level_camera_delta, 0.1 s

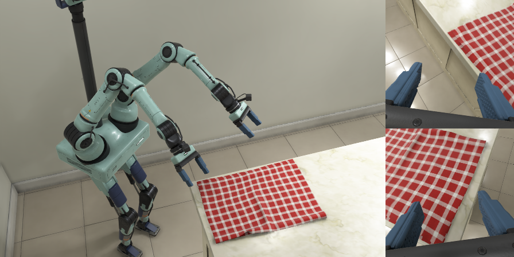R -33 1218 1059, 51 69 -51, -71 1 -71, 80. L 219 1203 1319, 66 67 -34, -45 0 -89, 79. Camera 2235, -3 67 74, 100 4 0

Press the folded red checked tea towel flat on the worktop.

R452487546507505508506 L482491513502500504501
